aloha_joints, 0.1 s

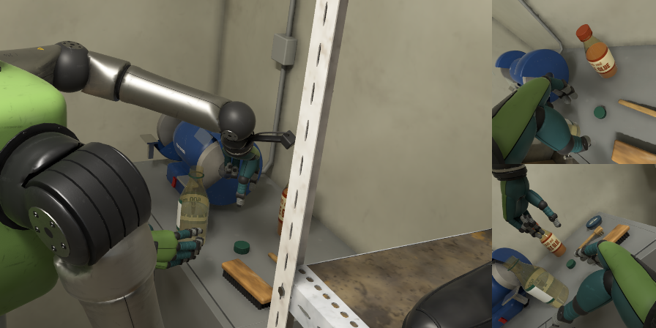R joints 17 4 -66 96 -59 -80 159, 510 69 107, 85 45 -26, 47 -88 0, 96, tips 15 -13 123, 21 105 125, 4 106 125, -13 107 121, -27 102 103. L joints 87 8 -99 72 52 -82 96, 659 0 171, 1 0 -100, -90 -44 -1, 66, tips 15 -6 124, 24 -88 125, 6 -87 125, -10 -40 66, -22 -39 59. Camera -344 -695 762, 75 53 -40, 61 -79 11
[1.523, 0.136, -1.727, 1.258, 0.914, -1.439, 1.681, 0.69, 0.015, -0.006, 0.124, 0.024, -0.088, 0.125, 0.006, -0.087, 0.125, -0.010, -0.040, 0.066, -0.022, -0.039, 0.059, 0.297, 0.069, -1.146, 1.679, -1.025, -1.392, 2.773, 1.00, 0.015, -0.013, 0.123, 0.021, 0.105, 0.125, 0.004, 0.106, 0.125, -0.013, 0.107, 0.121, -0.027, 0.102, 0.103]

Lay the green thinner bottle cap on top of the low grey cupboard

[1.536, 0.138, -1.714, 1.275, 0.927, -1.463, 1.678, 0.70, 0.015, -0.006, 0.124, 0.024, -0.088, 0.125, 0.006, -0.088, 0.125, -0.010, -0.040, 0.065, -0.021, -0.039, 0.059, 0.296, 0.068, -1.146, 1.679, -1.025, -1.393, 2.773, 1.00, 0.015, -0.012, 0.123, 0.021, 0.106, 0.125, 0.004, 0.106, 0.125, -0.013, 0.107, 0.121, -0.028, 0.104, 0.102]
